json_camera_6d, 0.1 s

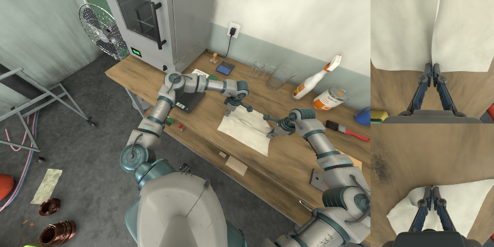R 495 69 722, 0 45 89, -54 75 -38, 3. L 270 -62 790, 1 46 89, -54 75 -38, 3. Base. Camera 1590, 0 -46 -89
{"right": {"position": [0.495, 0.069, 0.722], "rotation": [0.844, 0.478, -0.244, -0.536, 0.752, -0.384], "gripper": 0.003}, "left": {"position": [0.270, -0.062, 0.790], "rotation": [0.843, 0.475, -0.255, -0.539, 0.750, -0.385], "gripper": 0.003}, "base": [0.000, 0.000, 0.000]}

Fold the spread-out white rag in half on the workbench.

{"right": {"position": [0.496, 0.070, 0.725], "rotation": [0.845, 0.476, -0.245, -0.535, 0.751, -0.386], "gripper": 0.005}, "left": {"position": [0.269, -0.061, 0.794], "rotation": [0.842, 0.475, -0.254, -0.539, 0.749, -0.386], "gripper": 0.006}, "base": [0.000, 0.000, 0.000]}
